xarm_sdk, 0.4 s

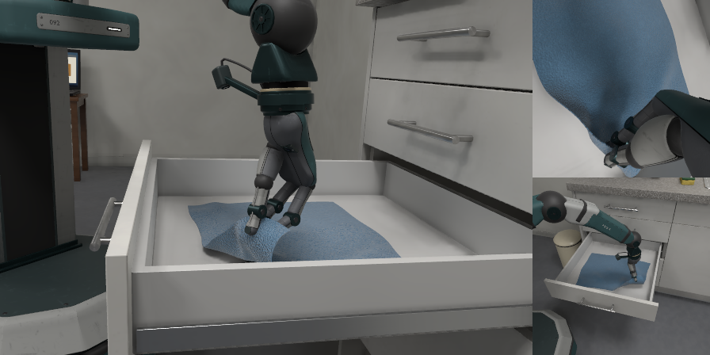R 684 -118 552, -9 -59 -81, 32 75 -58, 0, tips 14 38 126, 23 50 126, 4 50 127. Camera 972 -556 738, -53 82 -23, 83 55 5
arm.set_servo_cartesian([683.9, -118.0, 551.7, -144.2, 6.6, 161.8])
arm.set_gripper_position(0)
arm.move_thumb(14.1, 38.5, 126.3)
arm.move_index(22.6, 49.9, 125.5)
arm.move_middle(4.4, 49.6, 126.8)

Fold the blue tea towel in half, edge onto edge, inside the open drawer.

arm.set_servo_cartesian([681.9, -107.5, 567.4, -142.5, 5.3, 178.8])
arm.move_thumb(16.7, 58.8, 120.1)
arm.move_index(20.4, 40.3, 122.4)
arm.move_middle(4.5, 42.7, 123.8)
